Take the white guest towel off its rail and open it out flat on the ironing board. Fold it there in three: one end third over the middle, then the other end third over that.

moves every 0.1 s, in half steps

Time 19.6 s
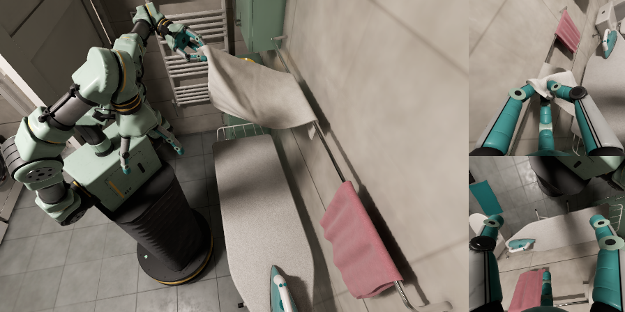C554 R438622353499600500558500581142t500418647i571541647m429541647e382600331 L470605437580531449441531425000t500508647i506494648m495494648e414597399

L461436501503496496500
L464442500503496496500
L470450499
L478466498
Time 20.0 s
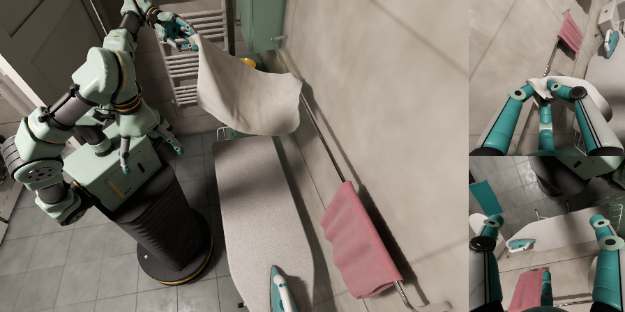C554 R437622353499600500558500581142t500418647i571541647m429541647e382600331 L465596437582531451443533425000t500508647i506494648m495494648e409597399

L486480500
L492490499500498500500
hold
hold
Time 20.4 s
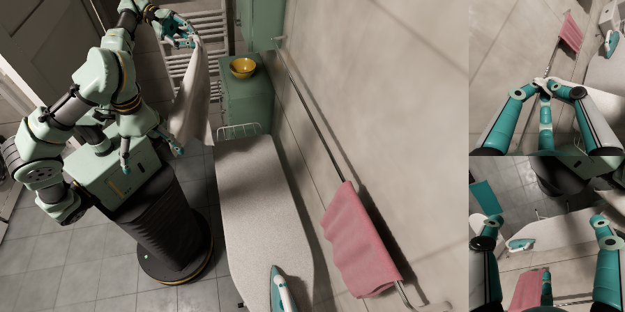C554 R438622353499600500558500581142t500418647i571541647m429541647e382600331 L464595437582531452443533424000t500508647i506494648m495494648e408597399

hold
hold
L496498501
hold
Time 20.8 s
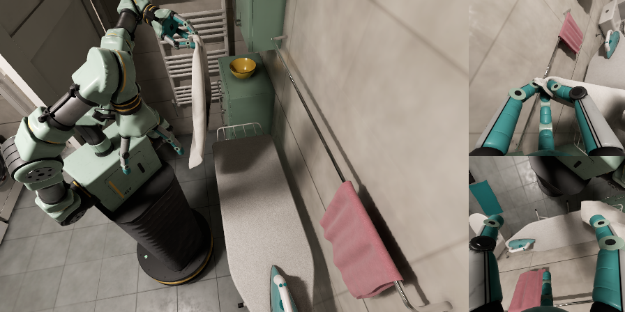C554 R437622353499600500558500581142t500418647i571541647m429541647e382600331 L464595437582531452443533424000t500508647i506494648m495494648e408597399

hold
hold
hold
hold
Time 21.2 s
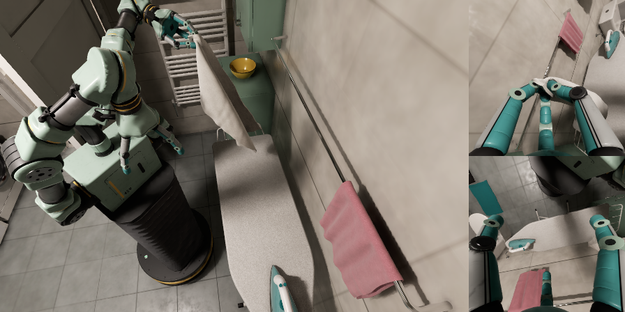C554 R438622353499600500558500581142t500418647i571541647m429541647e382600331 L464595437582531452443533424000t500508647i506494648m495494648e408597399

hold
hold
hold
hold
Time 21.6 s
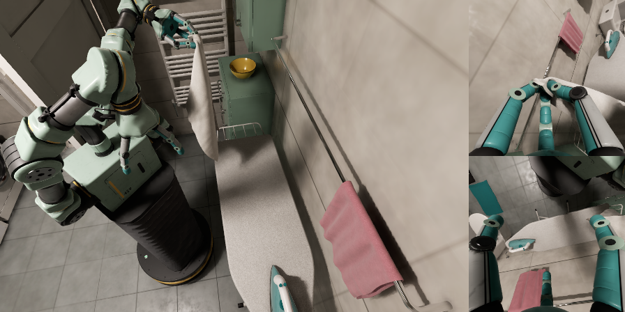C554 R437622353499600500558500581142t500418647i571541647m429541647e382600331 L464595437582531452443533424000t500508647i506494648m495494648e408597399

hold
hold
hold
hold
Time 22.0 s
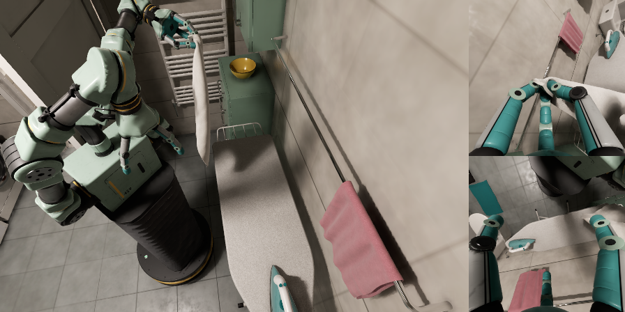C554 R438622353499600500558500581142t500418647i571541647m429541647e382600331 L464595437582531452443533424000t500508647i506494648m495494648e408597399

hold
hold
hold
hold
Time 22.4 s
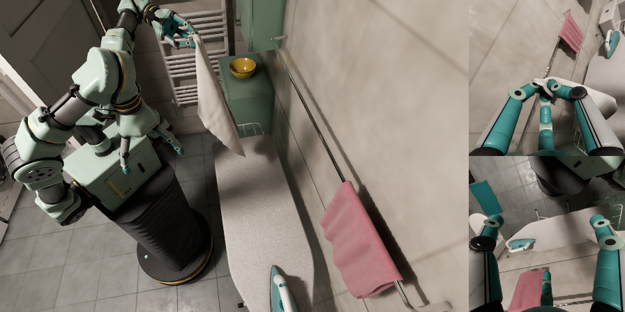C554 R438622353499600500558500581142t500418647i571541647m429541647e382600331 L464595437582531452443533424000t500508647i506494648m495494648e408597399

hold
hold
hold
hold
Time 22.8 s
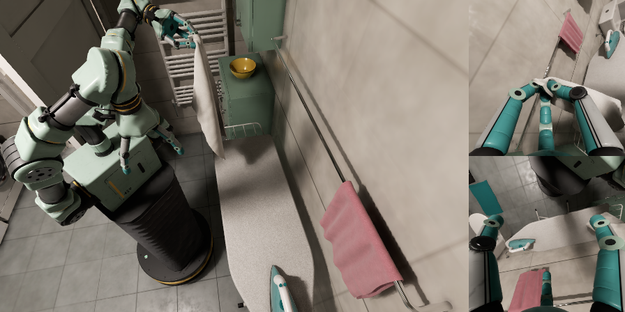C554 R438622353499600500558500581142t500418647i571541647m429541647e382600331 L464595437582531452443533424000t500508647i506494648m495494648e408597399

hold
hold
hold
hold
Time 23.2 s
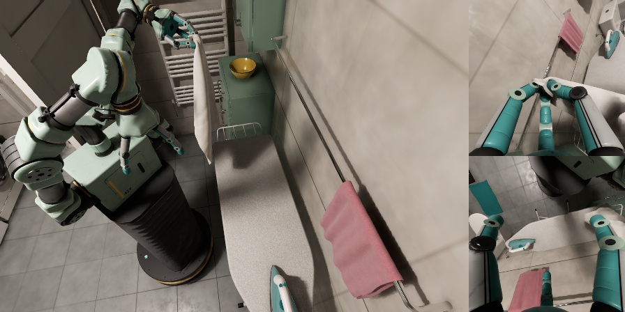C554 R438622353499600500558500581142t500418647i571541647m429541647e382600331 L464595437582531452443533424000t500508647i506494648m495494648e408597399

hold
hold
hold
hold
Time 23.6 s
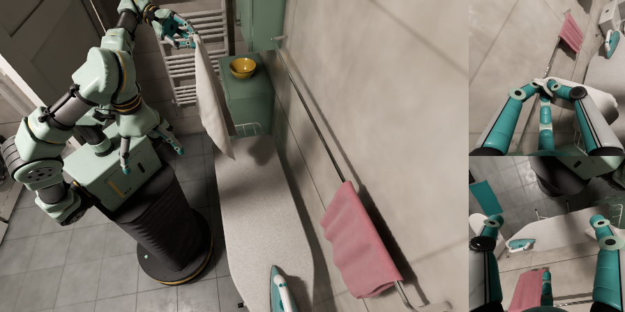C554 R438622353499600500558500581142t500418647i571541647m429541647e382600331 L464595437582531452443533424000t500508647i506494648m495494648e408597399

hold
hold
hold
hold
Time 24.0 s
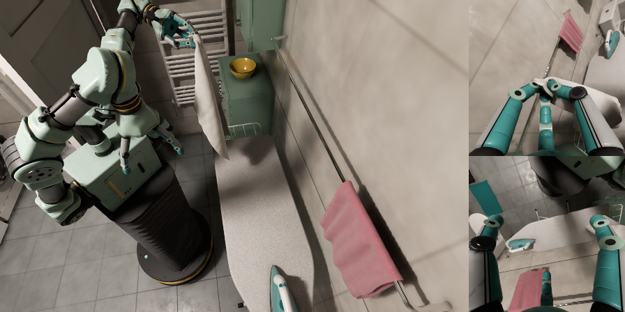C554 R438622353499600500558500581142t500418647i571541647m429541647e382600331 L464595437582531452443533424000t500508647i506494648m495494648e408597399

hold
hold
hold
hold
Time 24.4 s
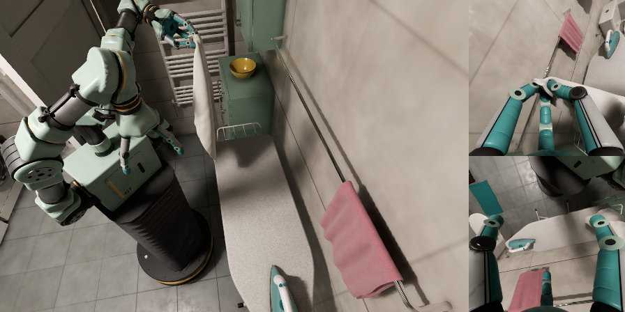C554 R438622353499600500558500581142t500418647i571541647m429541647e382600331 L464595437582531452443533424000t500508647i506494648m495494648e408597399

hold
hold
hold
hold
